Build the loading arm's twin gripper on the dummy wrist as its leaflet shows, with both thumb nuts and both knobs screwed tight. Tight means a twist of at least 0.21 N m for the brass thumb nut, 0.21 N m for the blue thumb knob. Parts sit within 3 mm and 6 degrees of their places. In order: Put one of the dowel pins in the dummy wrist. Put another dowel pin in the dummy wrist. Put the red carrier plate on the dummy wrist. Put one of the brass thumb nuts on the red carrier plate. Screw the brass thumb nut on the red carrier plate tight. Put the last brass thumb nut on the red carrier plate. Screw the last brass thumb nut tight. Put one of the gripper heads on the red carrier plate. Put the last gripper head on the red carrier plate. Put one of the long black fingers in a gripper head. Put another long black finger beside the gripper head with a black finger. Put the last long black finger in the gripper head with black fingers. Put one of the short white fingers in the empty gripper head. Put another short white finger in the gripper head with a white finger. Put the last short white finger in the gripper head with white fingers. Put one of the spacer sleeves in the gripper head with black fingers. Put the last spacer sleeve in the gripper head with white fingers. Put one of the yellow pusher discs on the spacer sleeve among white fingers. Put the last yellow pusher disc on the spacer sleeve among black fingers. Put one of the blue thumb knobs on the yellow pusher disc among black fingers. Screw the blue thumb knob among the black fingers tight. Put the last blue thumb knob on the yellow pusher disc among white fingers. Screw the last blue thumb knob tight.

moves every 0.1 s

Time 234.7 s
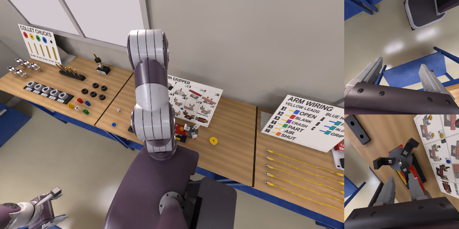C561 R482670343502600500559499581034e484547321 L375674229500600500560500420090e409557217 E431561

R437500524500474503500
R438500524500474503500
R438501525500473502500
R438505525500473502500
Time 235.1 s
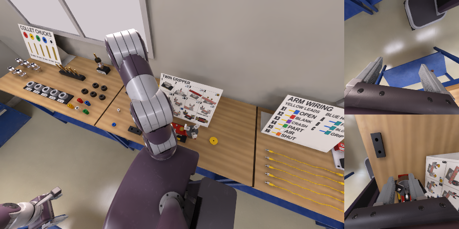C561 R455671354502600500523500597034e469551326 L375674229500600500560500420090e409557217 E431561

R438512525500473502500
R439521526500474502500
R438529527500474502500
R438535526500473502500
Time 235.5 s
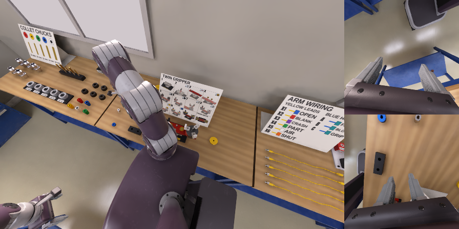C561 R429679365502600499485501599034e452564335 L375674229500600500560500420090e409557217 E431561

R438538525501473502500
R440540524501474502500
R443539523501475502500
R454535519501480502500
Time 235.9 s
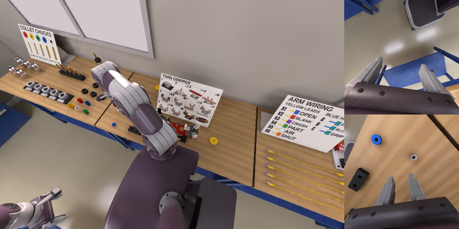C561 R403696376501600499448501586034e437589341 L376674229500600500560500420090e410557217 E431561

R466529514501485502500
R481520508501491502500
R492511503
R498504500501499501500
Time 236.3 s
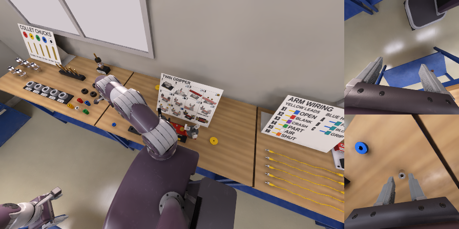C561 R394705380501600499436501577034e433604342 L376674229500600500560500420090e410557217 E431561

hold
hold
hold
R501502500
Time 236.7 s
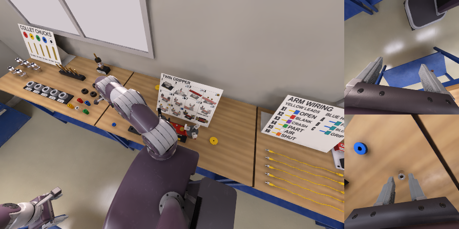C561 R393706380500600500436500577034e433605343 L376674229500600500560500420090e410557217 E431561

R502505500
R502509500
R502511500
R502510499
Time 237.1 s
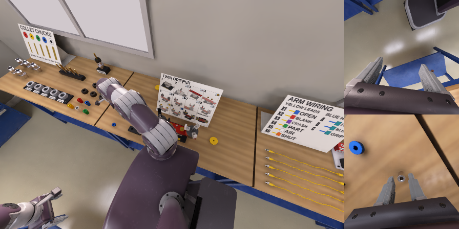C561 R394710380500600500436501577034e433609343 L376674229500600500560500420090e410557217 E431561

R501506500
hold
hold
R501499498500500501466
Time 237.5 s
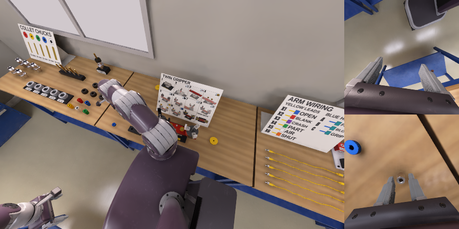C561 R394712381500600500436500577034e433610343 L376674229500600500560500420090e410557217 E431561

hold
R501498499
hold
hold
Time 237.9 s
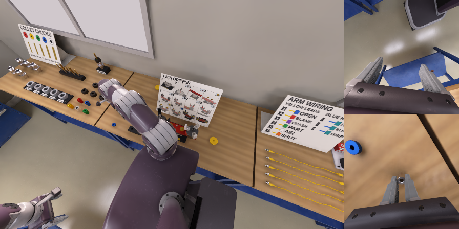C561 R394712381500600500436500577019e433610343 L376674229500600500560500420090e410557217 E431561

hold
hold
hold
R501498498
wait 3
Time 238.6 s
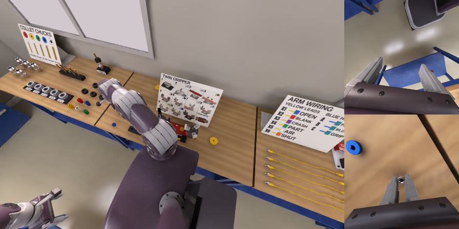C561 R394711380500600500436500577019e433610343 L376674229500600500560500420090e410557217 E431561

R501493499
R503486498
R511474495500502500500
R521463491500504499500
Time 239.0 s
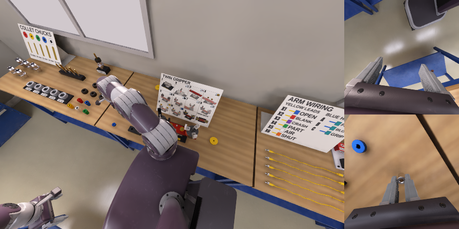C561 R396706379499600500437499578019e434602343 L376674229500600500560500420090e410557217 E431561

R535453485500506499500
R548448481499508499500
R555446478499509499500
R557448477499510499500
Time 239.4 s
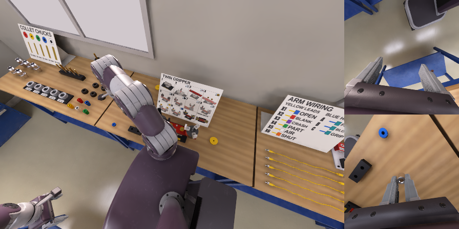C561 R414685373498600501446498584019e445575338 L376674229500600500560500420090e410557217 E431561

R559452476499510498500
R559457476498510498500
R560467475498510498500
R559480475499510499500
